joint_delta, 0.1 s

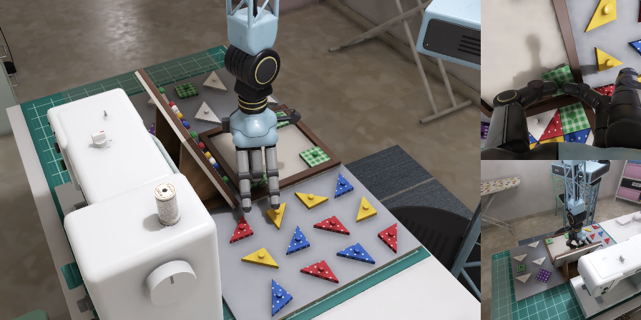R joints -35 60 6 119 -35 1 -58, 431 342 62, -5 6 -100, -64 76 8, 5, tips 0 -17 158, 30 111 168, 0 11 160, -30 111 168. Torso joints 671. Camera 7 1019 863, 41 -60 -69, -84 -55 -2

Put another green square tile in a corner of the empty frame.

R502503500497499500499495t500503499i500505496m500495497r500505496
